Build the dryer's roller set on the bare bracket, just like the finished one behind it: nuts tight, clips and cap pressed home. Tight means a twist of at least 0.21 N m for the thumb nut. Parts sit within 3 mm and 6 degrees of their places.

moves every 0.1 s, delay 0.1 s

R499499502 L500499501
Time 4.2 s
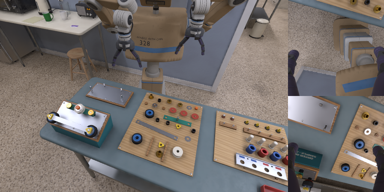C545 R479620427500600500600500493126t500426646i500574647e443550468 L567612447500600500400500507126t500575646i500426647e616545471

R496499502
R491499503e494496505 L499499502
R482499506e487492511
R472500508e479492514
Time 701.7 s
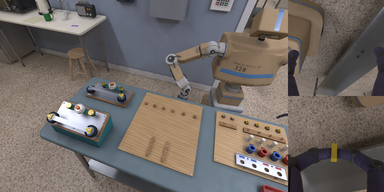C545 R583758470500600500576500435002t500488631i500506631e559666512 L764737409475597496513499401126t500575646i500426647e822664444

R500487501e502487500 L501487501e498486501
R501490501 L500490502
R501493501e500495500 L500493501e500495500
hold
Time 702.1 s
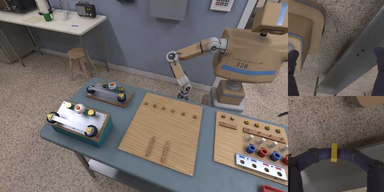C545 R583755470500600500576500435002t500488631i500506631e559662512 L764734410475597497513500401126t500575646i500426647e822660444

hold
hold
hold
hold
R500496500 L500496501
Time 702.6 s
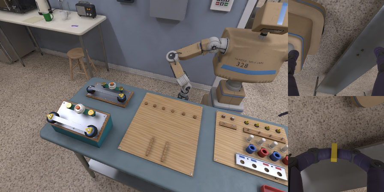C545 R583755470500600500576500435002t500488631i500506631e559662512 L764734410475597496513500401126t500575646i500426647e822660444

R500491500e501494499 L500491501e500493500
R500486500e501489500 L501486501e500487500
R500483501e501485500 L501483501e500483501
R501480501e501482500 L500480501e499481500
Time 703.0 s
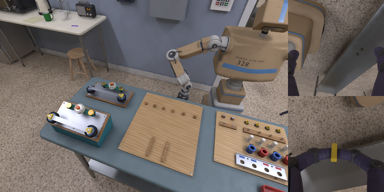C545 R583750470500600500576500435002t500488631i500506631e559657512 L764729410475597496513500401126t500575646i500426647e822654444

R500475501e500478500 L500475500e499478500
R500472501e499476500 L500471500e500476499
R500473501e500477500 L500472501e500477499
R500477501e501480500 L500477501e499480500
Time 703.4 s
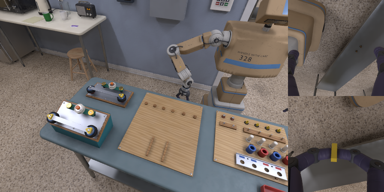C545 R583738470500600500576500435002t500488631i500506631e559647512 L764716410475597496513500401126t500575646i500426647e822644444

R500477501e501480500 L500478501e499480500
R500476500e500479499 L500477500e500478500
R501479501e501480499 L501478501e500479500
R501480501e501481500 L501479501e500480501
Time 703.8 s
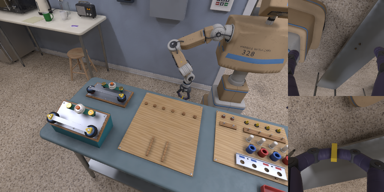C545 R583728470500600500576500435002t500488631i500506631e560638512 L764707410475597496513500401126t500575646i500426647e822635444

R500477501e501479500 L500477501e499479500
R500474501e500478500 L500475501e500478500
R500477501e500479500 L500477501e500479500
R500478501e500480500 L500478501e500480500
